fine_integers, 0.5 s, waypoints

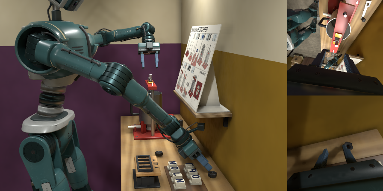R 627 -152 834, 66 10 -74, 15 -99 0, 46. L 382 322 1153, 9 -48 -87, 99 17 1, 58. Base. Camera 504 -1284 1326, -10 98 -20, 100 9 -1
62688,-15167,83398,-28779,-2212,-11018,4637,38200,32186,115290,17516,20704,-4495,5775,0,0,0

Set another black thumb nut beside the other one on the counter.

63788,-20402,83324,-28555,-2924,-10936,4637,38201,32195,115286,17508,20698,-4515,5775,2,1,-4
